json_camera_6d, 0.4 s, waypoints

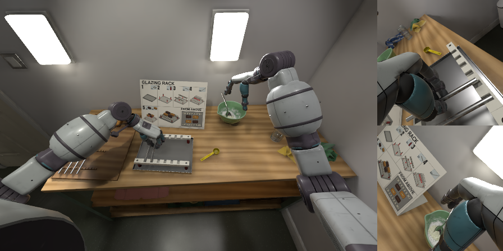R 239 -134 734, 0 68 73, -43 -66 62, 119, tips 21 -14 152, 30 130 154, 6 130 155. L -181 101 773, 1 65 76, -100 -4 4, 4, tips 21 -46 153, 33 -70 154, 9 -71 154. Base. Camera 726, 0 -68 -73
{"right": {"position": [0.239, -0.134, 0.734], "rotation": [-0.905, 0.309, -0.293, -0.426, -0.661, 0.617], "gripper": 0.119, "thumb": [0.021, -0.014, 0.152], "index": [0.030, 0.130, 0.154], "middle": [0.006, 0.130, 0.155]}, "left": {"position": [-0.181, 0.101, 0.773], "rotation": [-0.057, 0.762, -0.645, -0.998, -0.040, 0.041], "gripper": 0.004, "thumb": [0.021, -0.046, 0.153], "index": [0.033, -0.070, 0.154], "middle": [0.009, -0.071, 0.154]}, "base": [0.000, 0.000, 0.000]}

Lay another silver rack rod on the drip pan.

{"right": {"position": [0.239, -0.134, 0.733], "rotation": [-0.905, 0.309, -0.293, -0.426, -0.661, 0.617], "gripper": 0.119, "thumb": [0.021, -0.013, 0.152], "index": [0.030, 0.130, 0.154], "middle": [0.006, 0.130, 0.155]}, "left": {"position": [-0.182, 0.113, 0.784], "rotation": [-0.060, 0.793, -0.606, -0.998, -0.046, 0.039], "gripper": 0.000, "thumb": [0.023, -0.067, 0.145], "index": [0.031, -0.060, 0.150], "middle": [0.008, -0.062, 0.150]}, "base": [0.000, 0.000, 0.000]}
